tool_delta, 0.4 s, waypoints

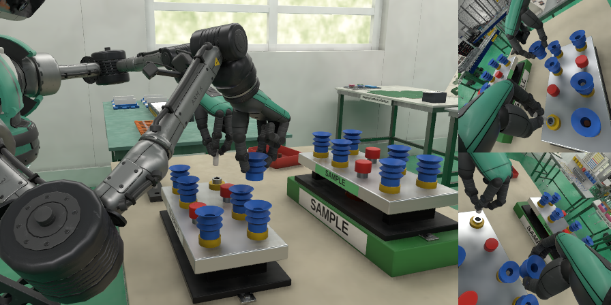R 44 197 679, -1 100 0, 68 1 74, 30, tips 15 22 124, 23 67 125, 6 68 125, -10 43 56, -22 42 51. L -31 216 840, 4 100 -4, -76 6 65, 2, tips 16 -37 124, 24 -50 126, 6 -57 126, -10 -42 58, -22 -41 53. Base. Camera 373, 0 26 97, 100 0 0

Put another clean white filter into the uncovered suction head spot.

R500500500500500500485t504536487i497478491m500482493r500500500l501499500 L500498519500500499498t499493498i499501499m500506498r500500500l500500500
